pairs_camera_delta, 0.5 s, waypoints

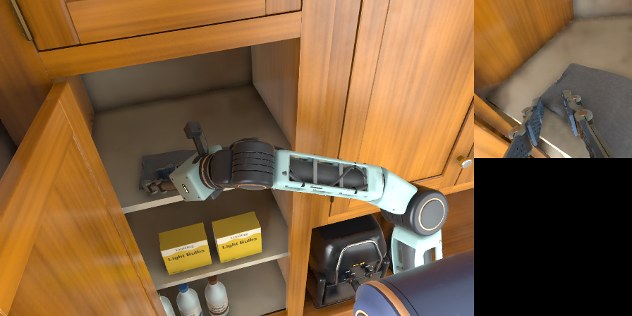R -170 46 740, -70 12 71, 55 -54 64, 33. Camera 2070, -7 -77 -64

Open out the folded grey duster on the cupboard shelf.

position x=+2 y=-2 z=+4 rotation rx=-0.8 ry=-0.1 rz=+0.3
